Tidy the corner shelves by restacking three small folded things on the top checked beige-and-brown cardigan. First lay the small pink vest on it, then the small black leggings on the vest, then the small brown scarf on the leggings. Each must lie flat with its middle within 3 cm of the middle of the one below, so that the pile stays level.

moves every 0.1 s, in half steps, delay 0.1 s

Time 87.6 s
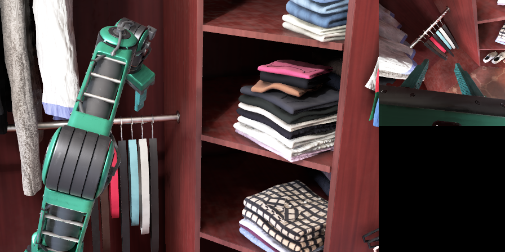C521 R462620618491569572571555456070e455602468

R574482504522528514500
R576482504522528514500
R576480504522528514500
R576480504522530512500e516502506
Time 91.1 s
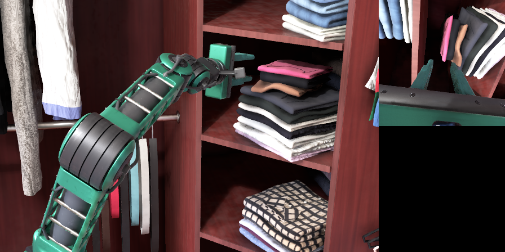C521 R538603638554516583492599487030e463597482

R508494590
R522500578
R530504566
R538506550e530488586
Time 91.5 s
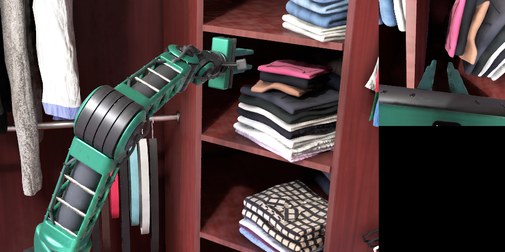C521 R542603656553514584492599488030e466591499

R534504536e532496570
R538504510e528500548
R534502490e522504528
R534498474e518506514
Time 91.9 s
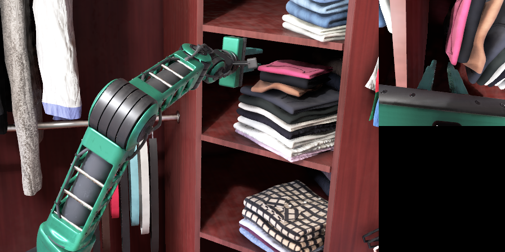C521 R550604660553514584492599488030e471592504

R526498474e514504512
R504496464e498498500
R482494456500500500504e482494488
R476494446e476496480
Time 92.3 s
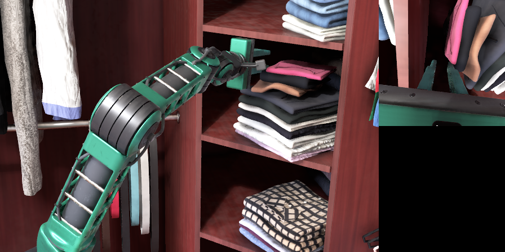C521 R551603654553514584493599488030e469593499

R488496444502500500500e484500478
R516502444
R548508442
R574514438502500498500
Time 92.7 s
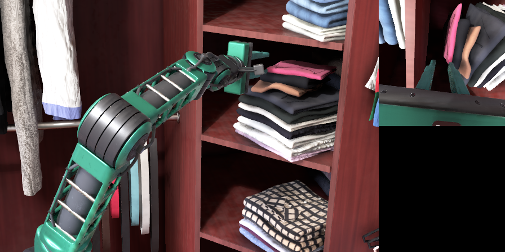C521 R554604642553513584493599489034e468596489

R582516436
R586516434502500498500
R586514434
R572512444502498500500
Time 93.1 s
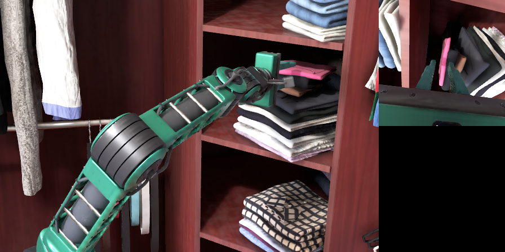C521 R571607629553511584494599490034e476603482

R550508460
R528504476502500500500
hold
hold
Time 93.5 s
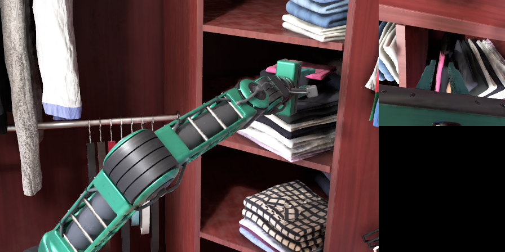C521 R578608624553510584495599491034e480607479

hold
R514502510
R526504526
R530506534
R526504534
